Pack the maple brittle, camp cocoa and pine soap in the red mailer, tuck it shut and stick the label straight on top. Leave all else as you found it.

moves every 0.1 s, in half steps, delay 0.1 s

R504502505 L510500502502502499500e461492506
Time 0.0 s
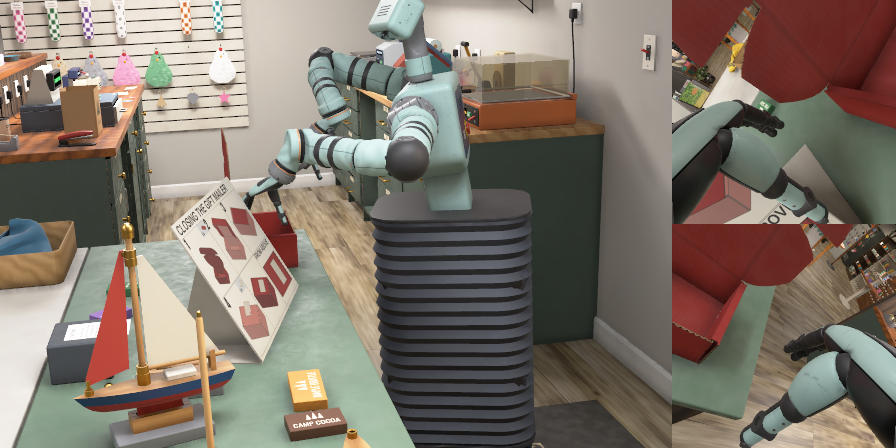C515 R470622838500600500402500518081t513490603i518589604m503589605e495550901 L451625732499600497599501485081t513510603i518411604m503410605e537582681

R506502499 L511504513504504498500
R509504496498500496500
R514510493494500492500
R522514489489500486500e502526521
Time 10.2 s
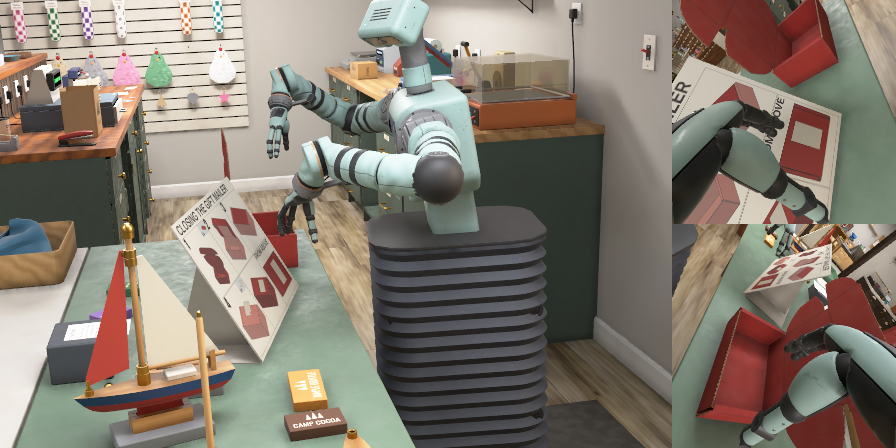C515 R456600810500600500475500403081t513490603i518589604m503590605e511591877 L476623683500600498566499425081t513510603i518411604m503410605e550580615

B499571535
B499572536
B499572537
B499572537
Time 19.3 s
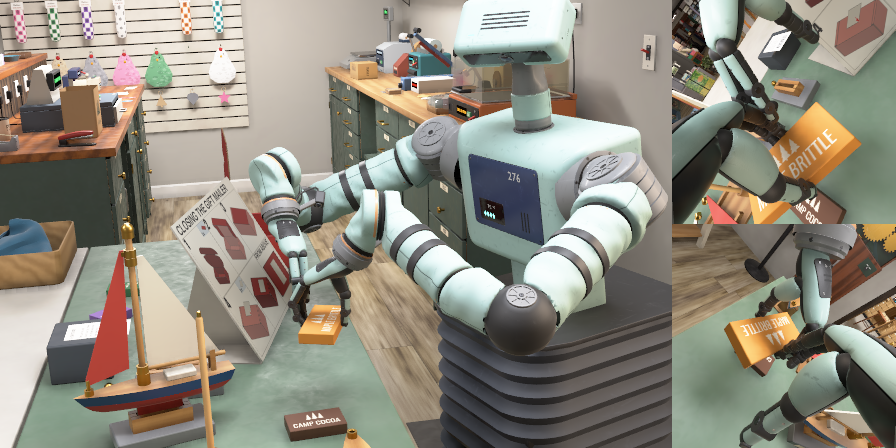C515 R478617589501600500521500402081t513490603i521588605m502579607e481606680 L490624573500600501597500476051t513493605i516430605m503430606e557601514

R508542407m499513497 L565470437500544500500t503464491i502524496m502513497
R516540410i497503499m500506498 L562478432498540501500t503463490i500524495
R516534419499500503500m500498501 L561480433498540501500m500514497e590498461
R514532429m500496501 L559482434497540499500e582498471
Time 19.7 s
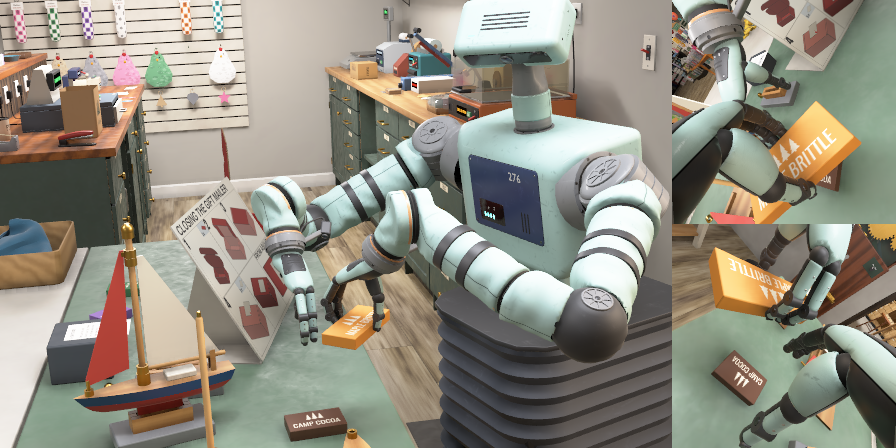C515 R481627566501600501522501402081t513489603i518590604m503594604e484610657 L505619555499600500584501446050t513492605i517430605m503430606e580597500

R509524451 L558482432499538498500t503466491i500522496m501513497e577492476
R506510479 L556480428499538498500t503469493i500520497m501511498e573488480
Rm500499500 L553480430499536498500t502472495i500517498m500510498
Ri501500500 L548482434499532498500t502475496i500516498m500509498
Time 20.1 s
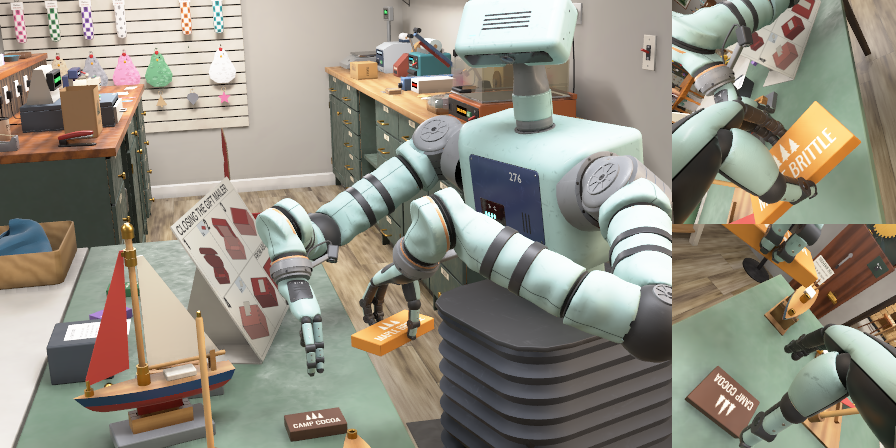C515 R483631557500600501522501402081t513489603i517589604m503590605e487611650 L516615541499600500567500426050t514492605i517430605m503430606e592595496

L535488452499524498500t502477496i500515498
L516494479499512498500t502478497i500514499m500508499
Lt501476496i500515498m500508498
Lt501472495i500517498m500510498
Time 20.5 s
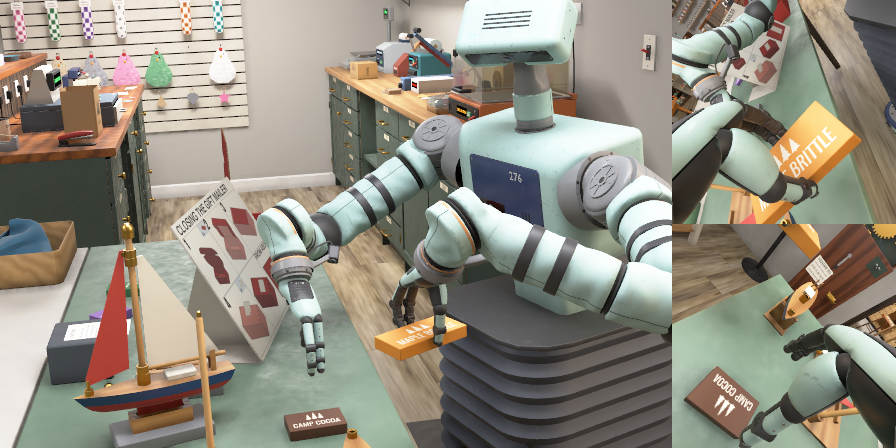C515 R483631557500600501522501402081t513489603i518589604m503590605e487611651 L523613530500600500553500415050t515493605i517430605m503430605e600591494

Lt501470494i500519497
R503514505t500501500i500499500m500499500 Lt502468493i500521497m500511498
R504542505t500510503i499493502m500496501
R504564505498498501500t500502501i500498501m500497501
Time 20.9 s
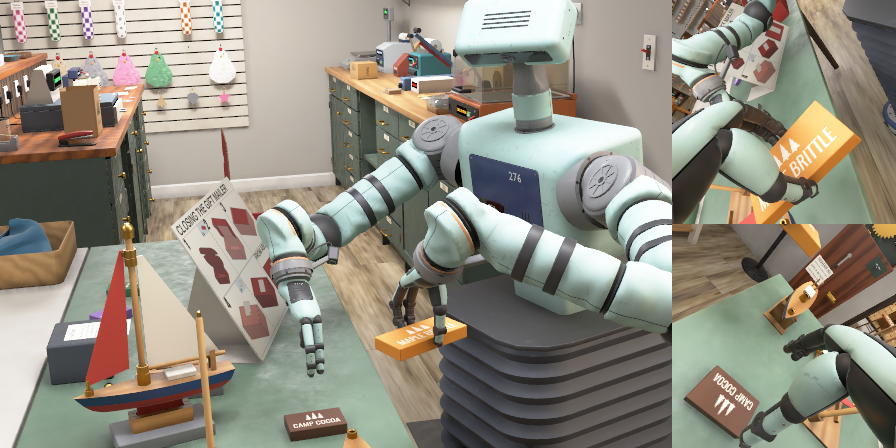C515 R483632557500600501522501402081t513490603i518588605m503590605e487612651 L523613530500600500553500415050t515492605i517430605m503430605e600591494

R504576507t500501500m500497500
R504576507
R504570507500500500500 Lt502469493i499520497
R504558507
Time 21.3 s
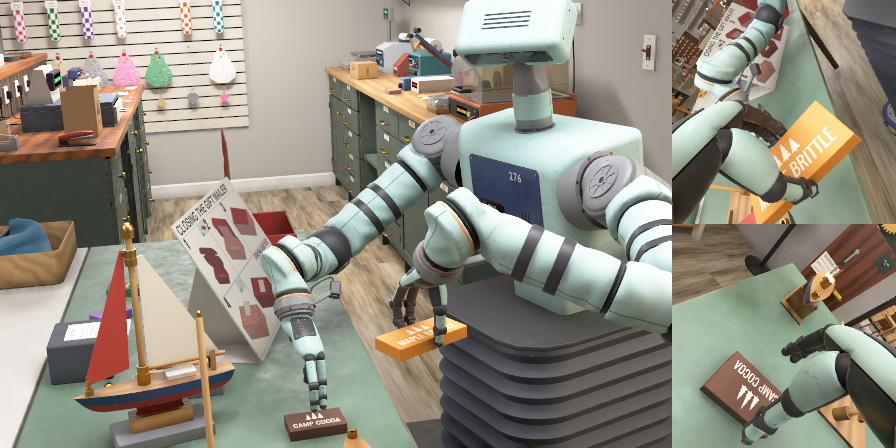C515 R483648557500600500523500403080t513492604i518585606m504586605e492619653 L523613530500600500553500416050t515492605i518430605m503430605e600591494

R503544505 Lt501470494i500519497
R501528506
R500512504
Lt501472494i500518497m501510498
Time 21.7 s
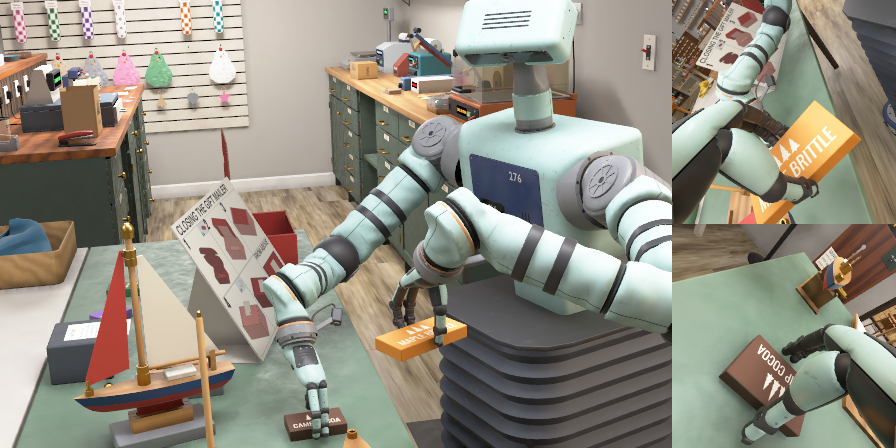C515 R483659558500600500523500403080t513493604i518585606m504586605e495624653 L523613530500600500553500416050t515492605i517430605m503430605e600591494

hold
hold
Rt500505501i500497500m500494500 Lt501473495i499517498m500509498
Rt500510501i500491500m500489500
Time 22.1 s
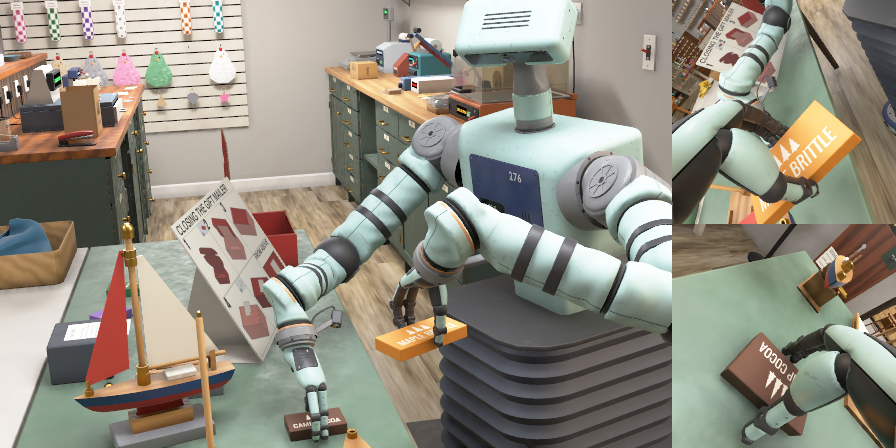C515 R483659557500600500523500403080t513493604i518585606m504585605e495624653 L523613530500600500553500415050t515492605i517430605m503430605e600591494

Rt500512500m500488500
Rt500508499i500495498m500488500 Li500517498
Rt500506499i500494499m500493500
Ri500491500m500495500
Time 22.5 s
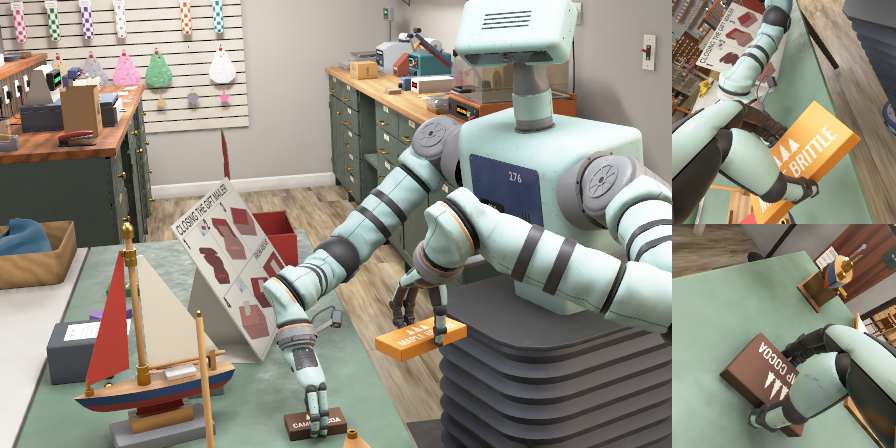C515 R483659557500600500523500403056t513505605i518575605m504572605e495624653 L523613530500600500553500415050t515492605i516429605m503430605e600591494

Rt500507500i500497500m500499500
Rt501521498i500491500m500494499
Rt502535493i499483498m500489498
Rt502537491i499479497m500487497
